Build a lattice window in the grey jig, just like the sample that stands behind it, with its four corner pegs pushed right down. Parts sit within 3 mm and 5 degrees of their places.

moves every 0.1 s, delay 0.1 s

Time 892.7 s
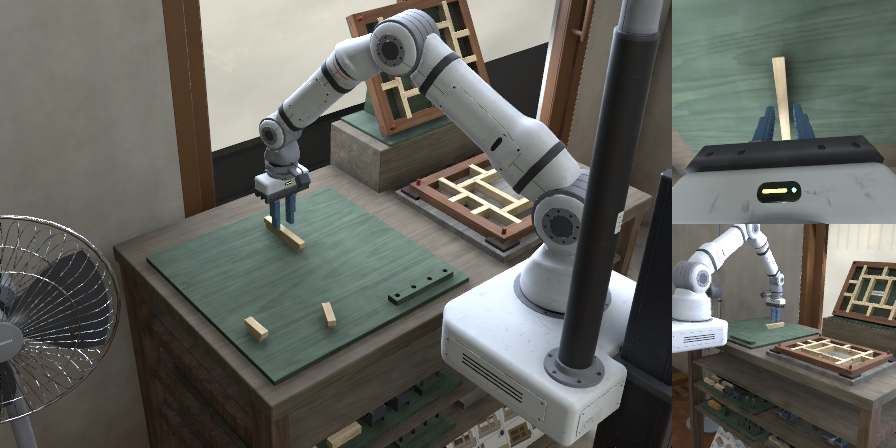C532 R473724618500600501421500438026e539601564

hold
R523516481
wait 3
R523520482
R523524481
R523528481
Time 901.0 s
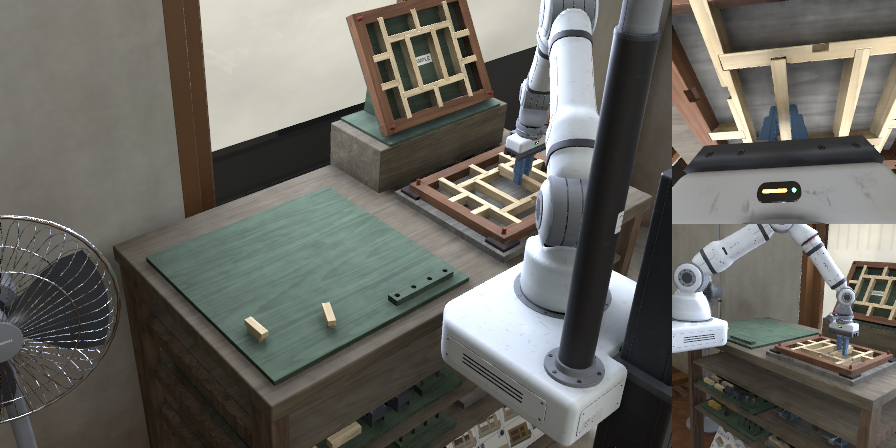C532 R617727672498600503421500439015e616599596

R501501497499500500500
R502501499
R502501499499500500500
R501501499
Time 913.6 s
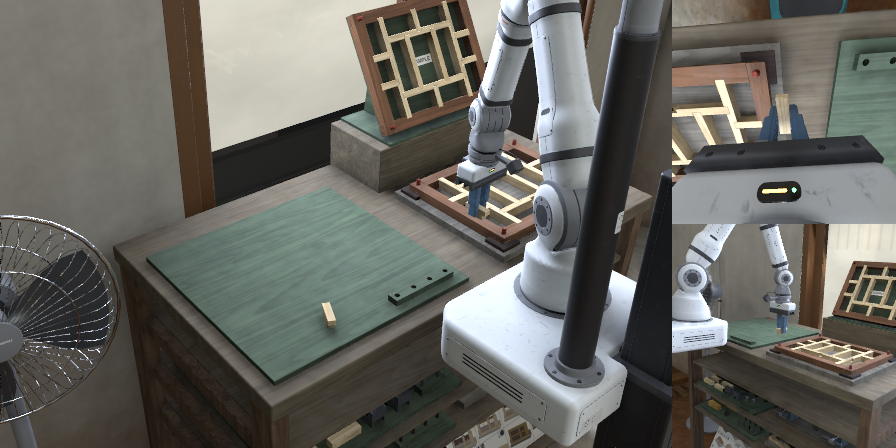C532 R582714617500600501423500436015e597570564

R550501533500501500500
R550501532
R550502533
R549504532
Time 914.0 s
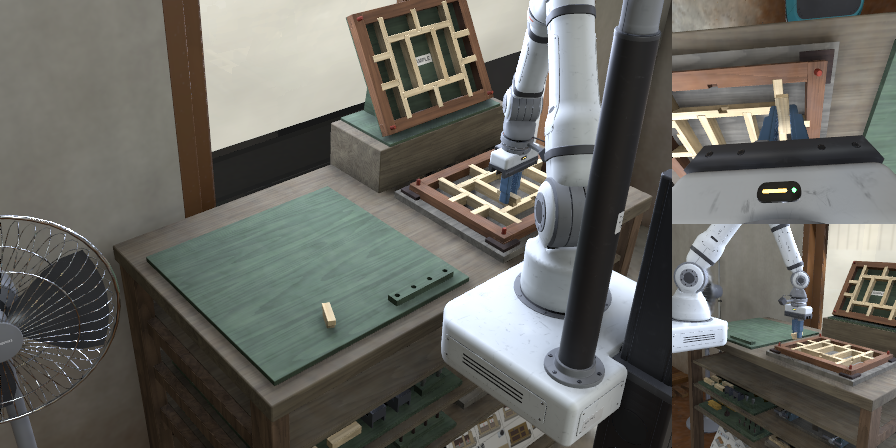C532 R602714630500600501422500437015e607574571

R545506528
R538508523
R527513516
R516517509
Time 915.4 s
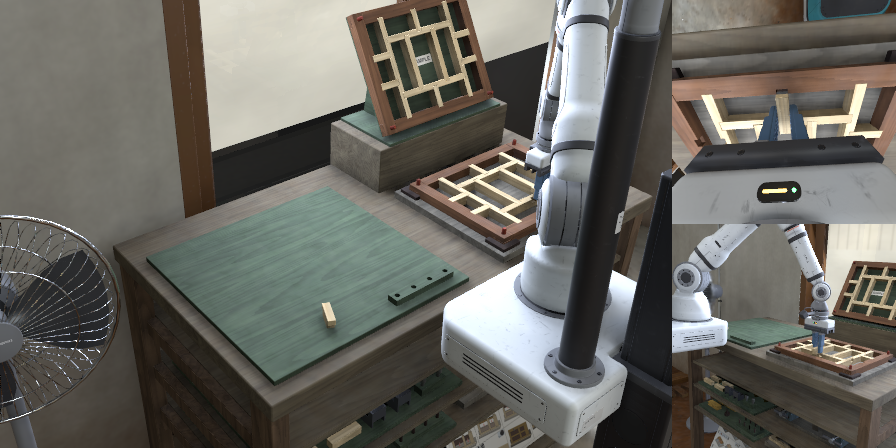C532 R623723645501600501422501437015e619585583

hold
R502501499
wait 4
R501502498
R501503498501500501500
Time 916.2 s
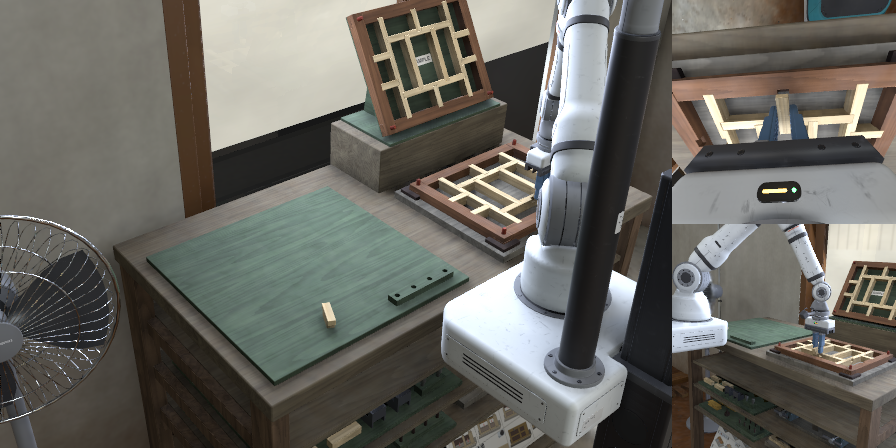C532 R624723646501600501422501437015e620585583

R501504499
R502504499501500502500
R502505499501500502500
R502505499502500503500
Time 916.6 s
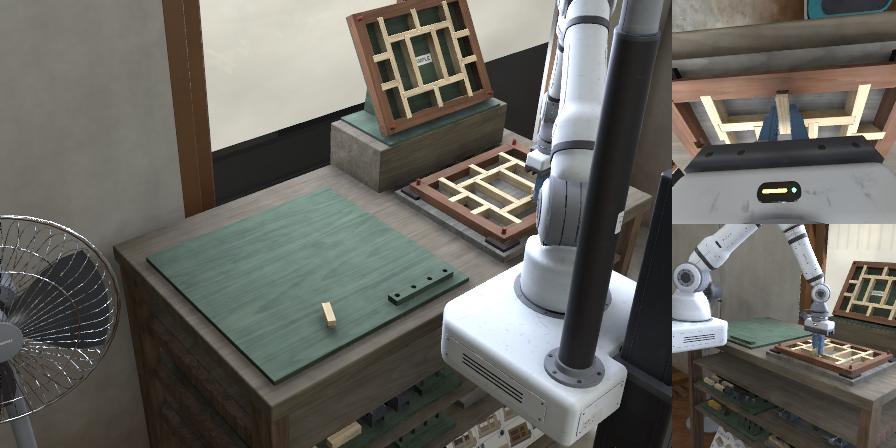C532 R624724646500600502422501437015e620586584

R501505499503500503500
R501505499503500503500
R501505499
R501505499501499502500
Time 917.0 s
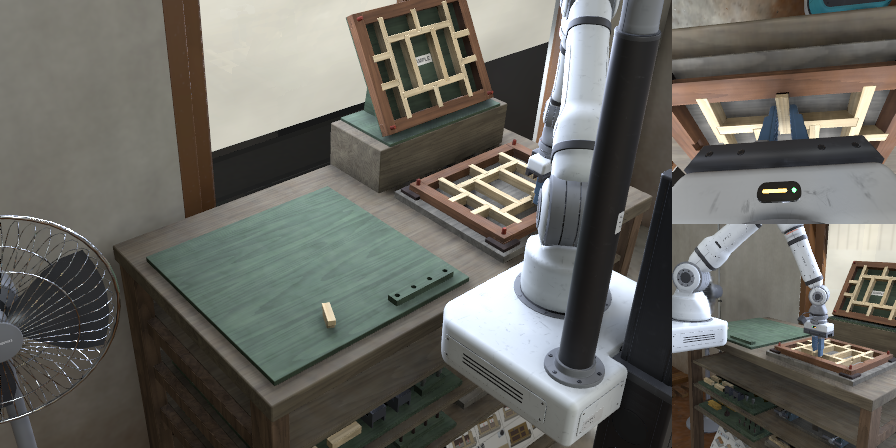C532 R624726646497600505422501438015e621586584

R501504498
R502503497
R503503497499500500500
R503504497496500498500
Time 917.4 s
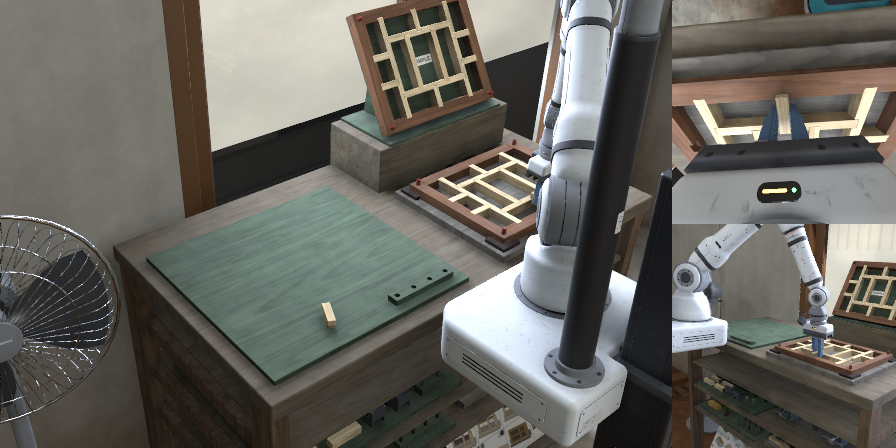C532 R624727645496600506422501437015e622587585

R502503498496500497500
hold
hold
hold
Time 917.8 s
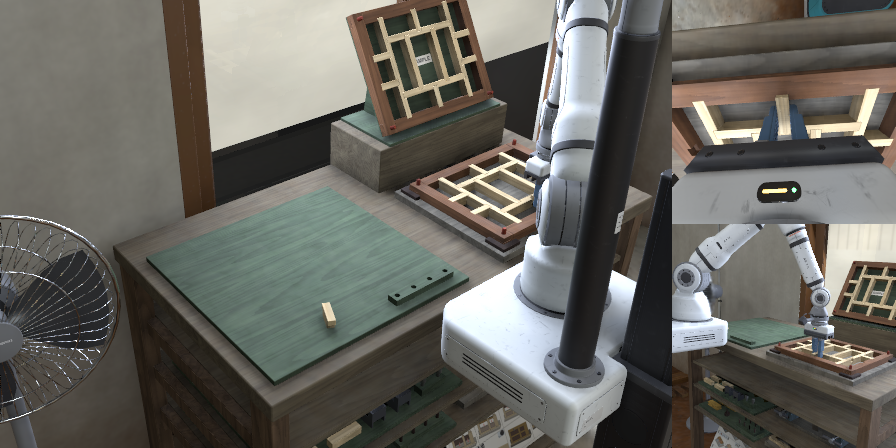C532 R624728645500600502422501438015e621588586

hold
R502502498
R502505498499499500500
R501507499
R501507499
hold
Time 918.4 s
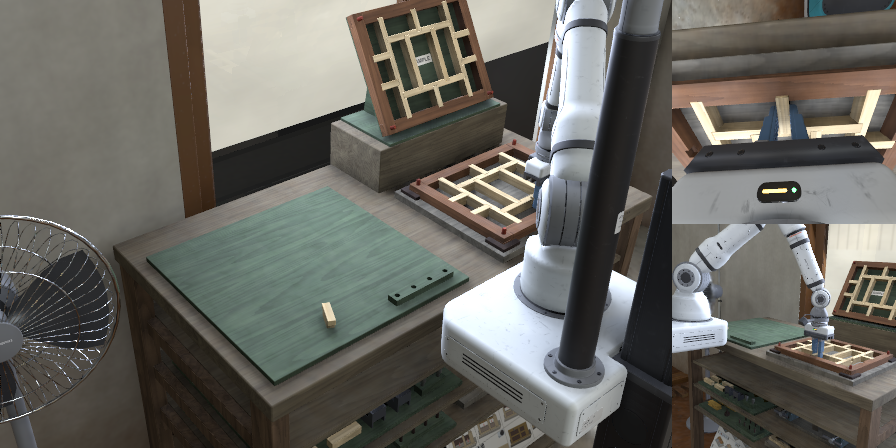C532 R624729645500600501422501437015e621589587

R502502499
hold
hold
R501502499500500501514
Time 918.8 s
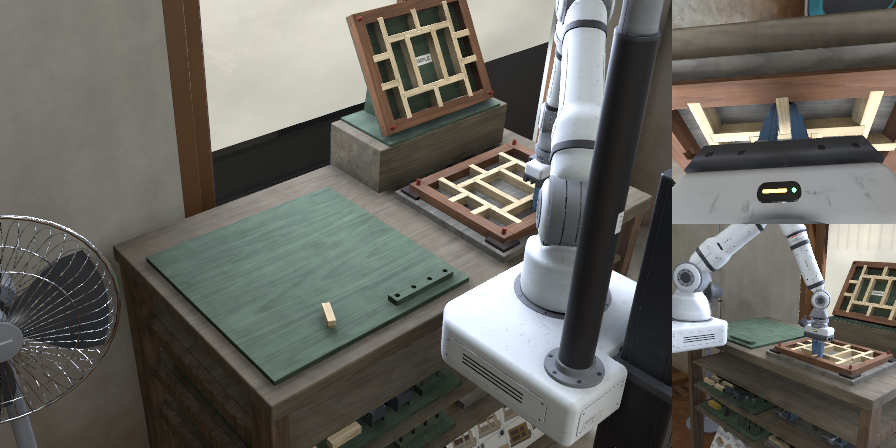C532 R624730645500600501422501437015e621589587

R501502499500500500508
hold
hold
R502500498500500501500
R502500498
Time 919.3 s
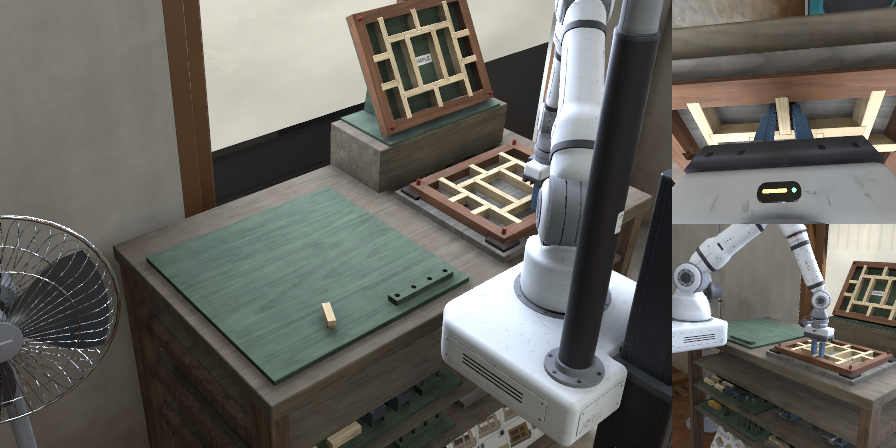C532 R624730646501600501422501437023e620590588

hold
hold
R501493499500500501503
R500484498
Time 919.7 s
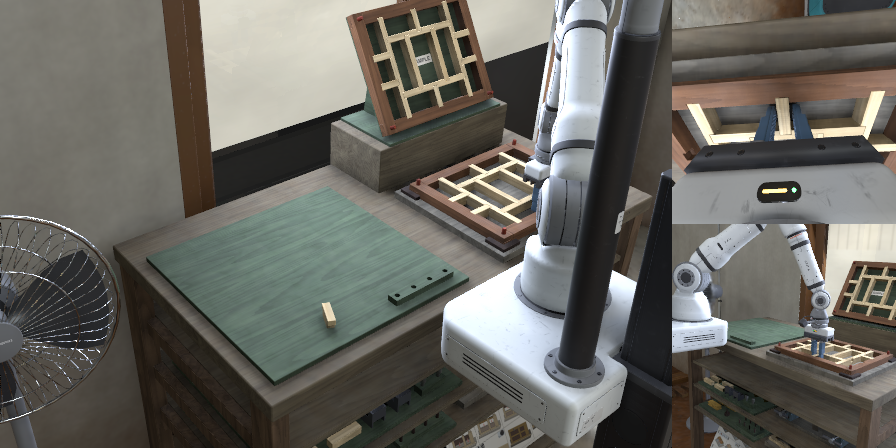C532 R624730645501600501422501437023e621590587

R497474495
R491470491500501501500
R479472482500502501500
R467479473500503501500
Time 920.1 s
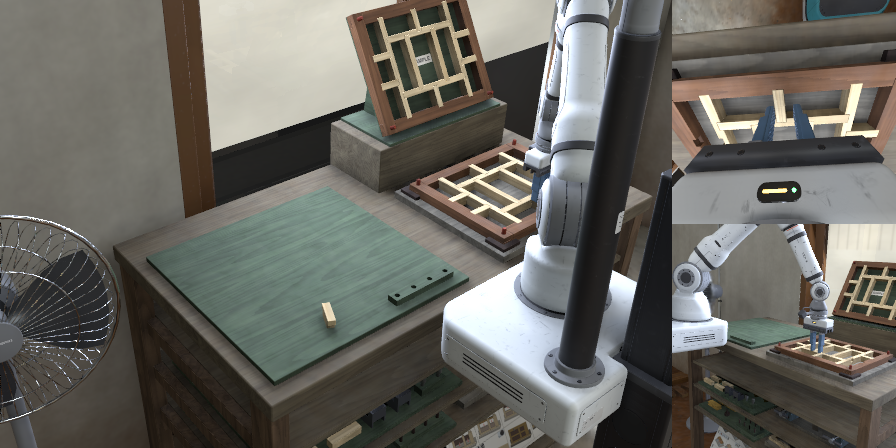C532 R622721644500600501422501438026e619583581

R461487467500504500500
R459494465499505500500
R459498465499505501500
R459500466500504501500
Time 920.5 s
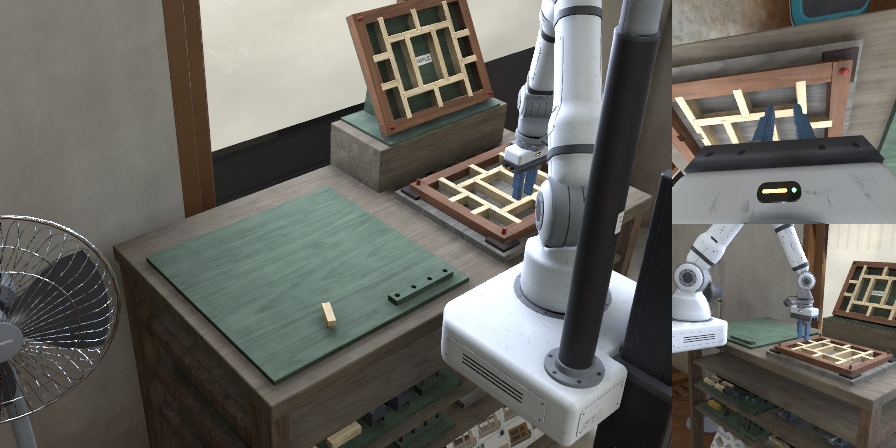C532 R606714632501600501418502443026e609574571

R458500465500504501500
R458500465500504501500
R458500466500505502500
R458500466500505502500
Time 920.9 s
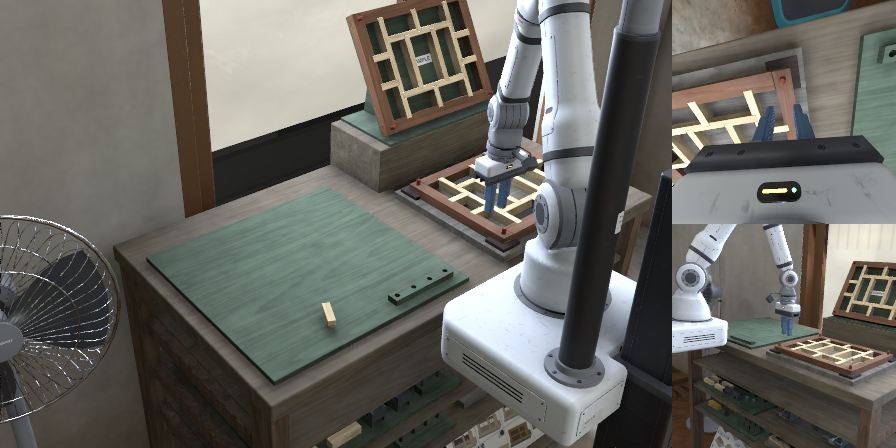C532 R588714617501600501415502448026e600570564

R458500465499504501500
R458500465499504501500
R458501466500504501500
R457500466500505501500
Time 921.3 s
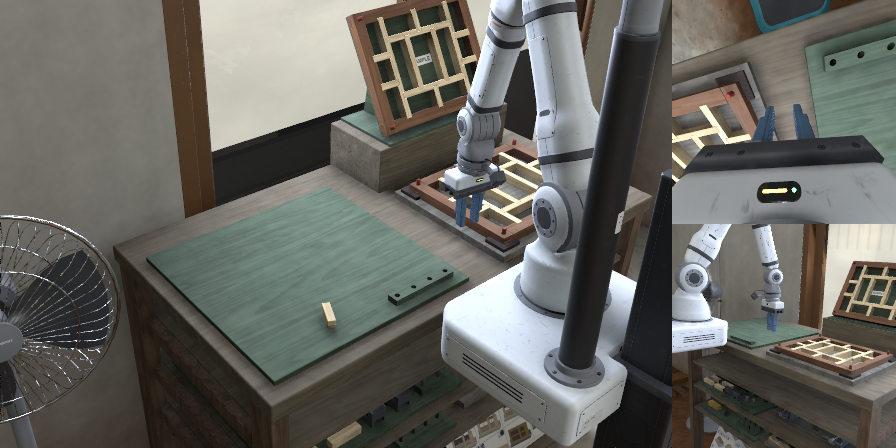C532 R570714603501600501411501454026e590567557

R457500465500505501500
R457500465499504501500
R456501466499504500500
R455500466500505500500
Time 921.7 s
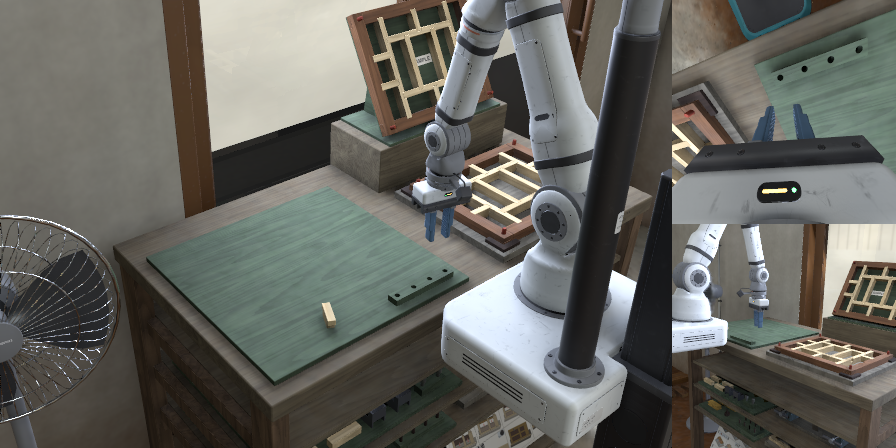C532 R553714589500600501408501460026e581566550

R455500465500505501500
R456500464500504501500
R456501464500504500500
R455501465500505500500
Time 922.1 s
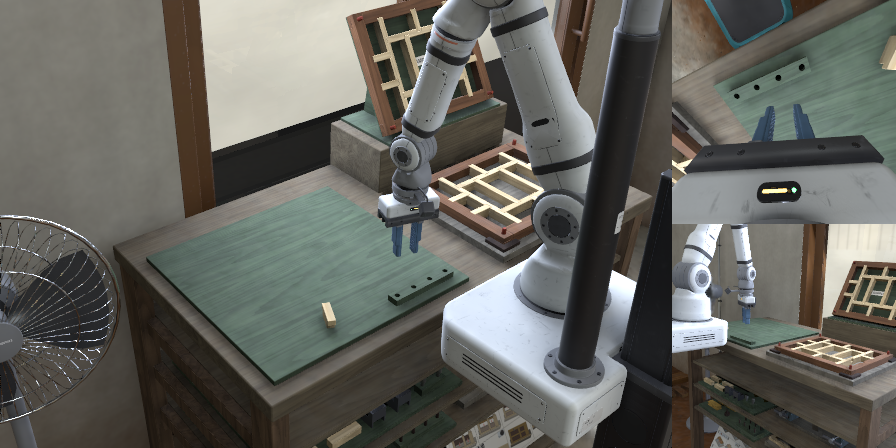C532 R535714575500600501406500466026e571567542

R454501465500505500500
R455502464500504500500
R455504464500504500500
R455505465500505500500
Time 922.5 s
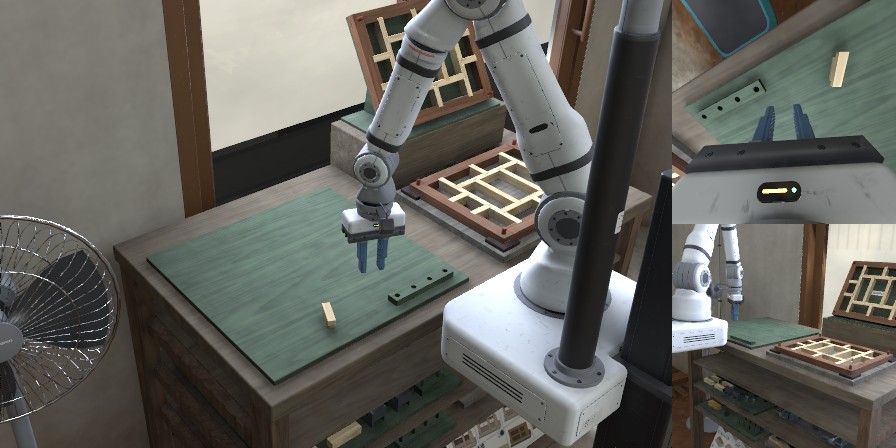C532 R517714561500600501404500472026e562569534

R460508468500504500500
R467512473500503500500
R479518483
R490522492501501500500
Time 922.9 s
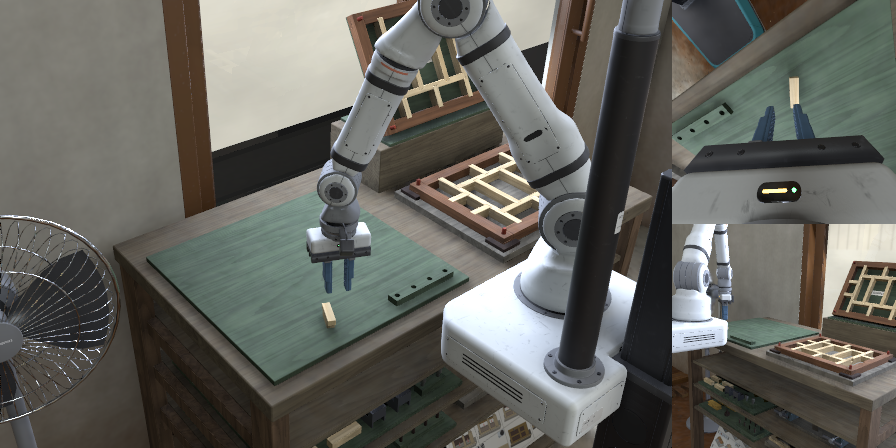C532 R501717548500600500403500478026e551574528

R497519497
R499513498
R500506498
hold
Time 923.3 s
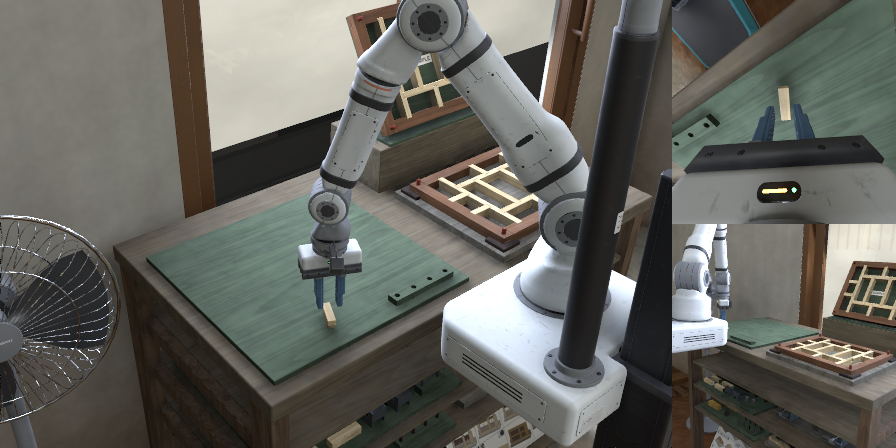C532 R498724547500600500402500478026e545579528

hold
hold
hold
hold
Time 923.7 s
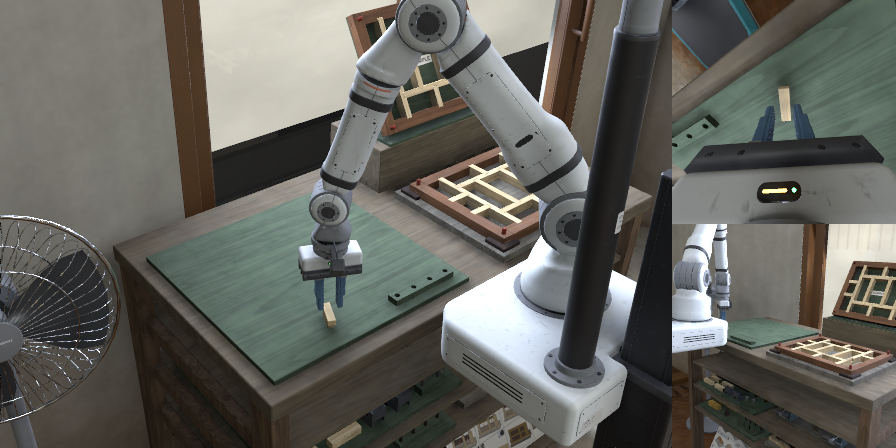C532 R498724547500600500402500478026e545579528

R498501497
hold
hold
hold
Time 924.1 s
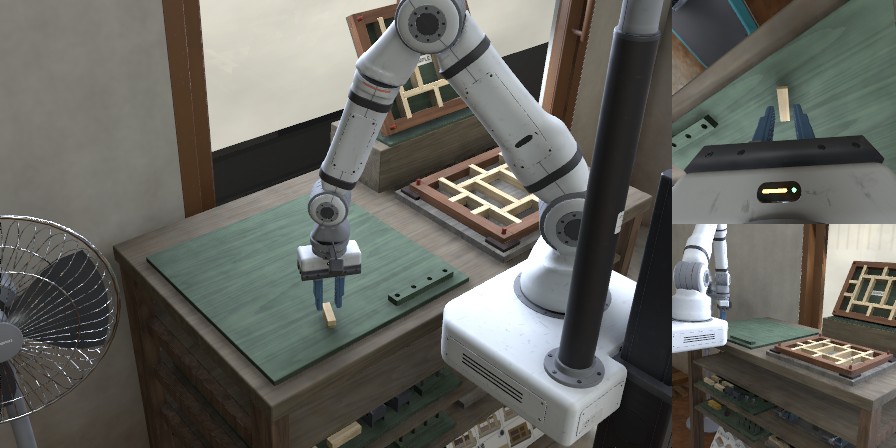C532 R498725547500600500402500478026e544579528

R500505497
R500509497
R500513497
R500515498
R500515498
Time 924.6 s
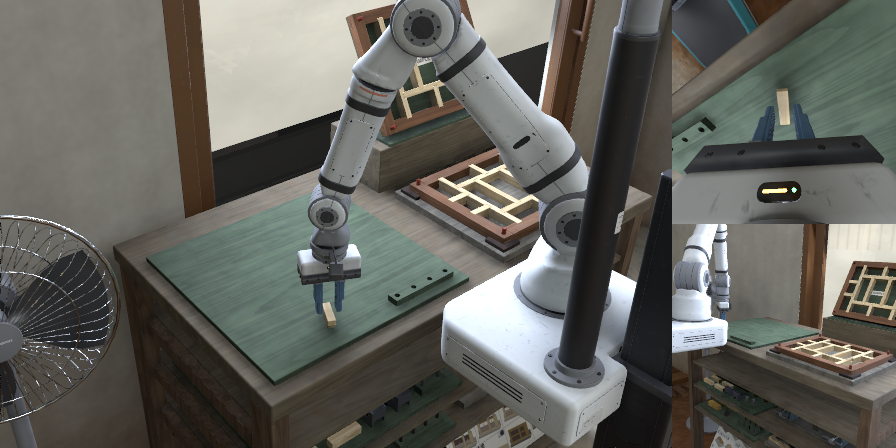C532 R498727546500600500402500478026e542581528

R500513498
R500508497
R501503497501501500500
hold
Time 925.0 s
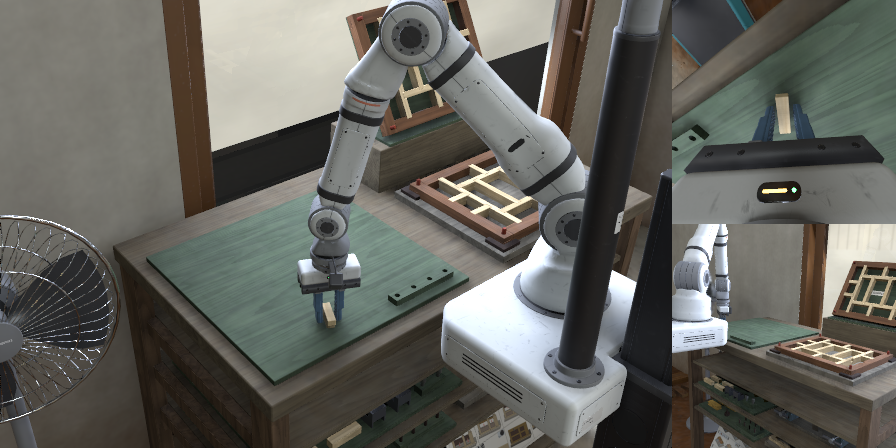C532 R498732546500600500402500478026e539584529

R500501498
R500501498501500499474
R500501498
R500501498501500500500
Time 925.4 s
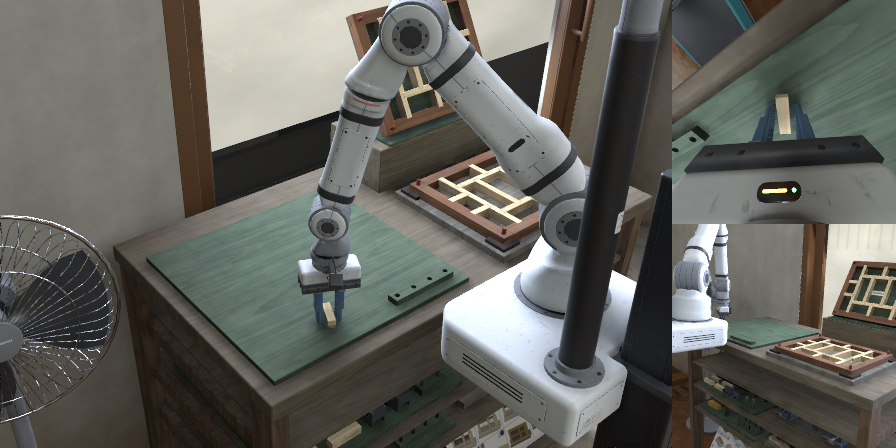C532 R498732546500600500402500479026e539584529

hold
hold
hold
hold
hold
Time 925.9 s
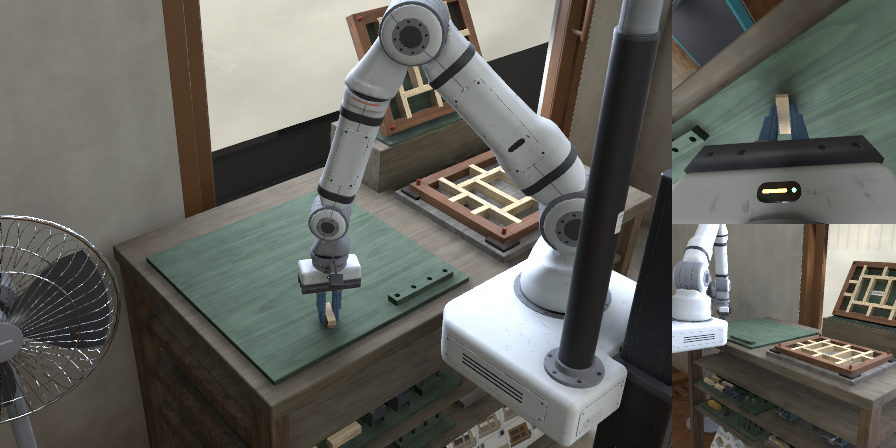C532 R498732546499600500402499479015e539584529

R500493498
R500484499
R503474500
R507469504501502499500
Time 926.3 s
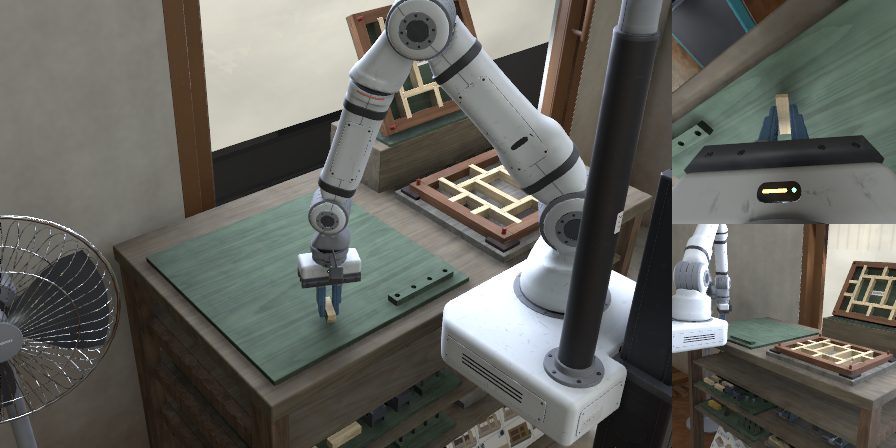C532 R498728547499600500402499479015e541582529

R518470515501505499500
R530476525501507499500
R538485532501508500500
R540492534501509500500
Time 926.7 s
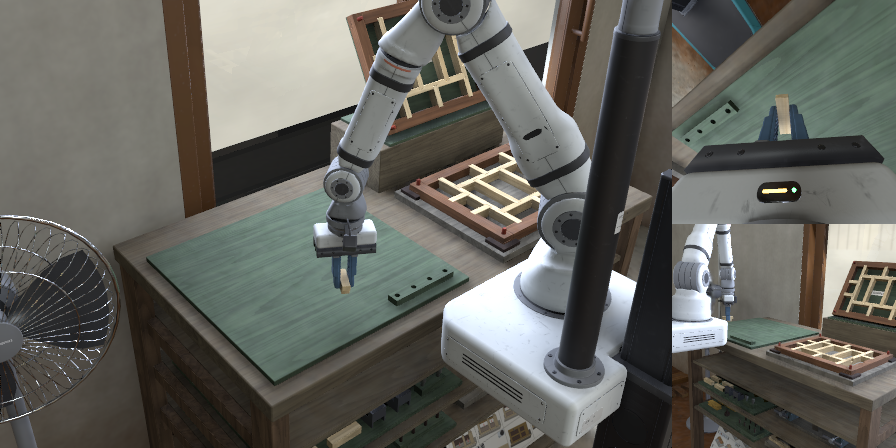C532 R507716555499600500401500486015e554573530

R540497535501509499500
R540499535501509499500
R541500535501509499500
R541500536501509499500
